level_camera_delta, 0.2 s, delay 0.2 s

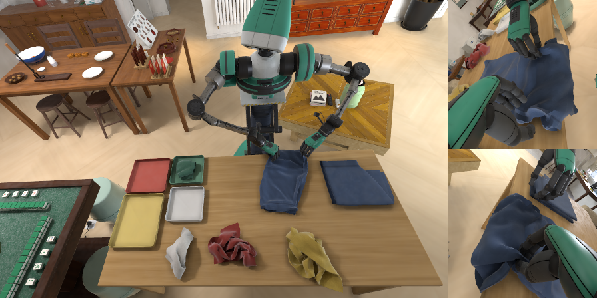R 185 1073 763, 5 100 -1, 97 -5 -25, 3, tips 14 44 123, 20 61 125, 4 61 126, -13 53 121, -28 56 109. L 384 1030 757, -4 100 -2, 90 5 44, 40, tips 15 -19 124, 21 -74 126, 4 -74 125, -12 -75 121, -28 -77 109. Base. Camera 1108, -7 79 61, 100 9 0

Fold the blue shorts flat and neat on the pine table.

R500500500500500500497t503521490i500485495m500491497r501499499l500501500 L506493507500471500501t500500500i500500500m500500500r500500500l500500500 B500500500
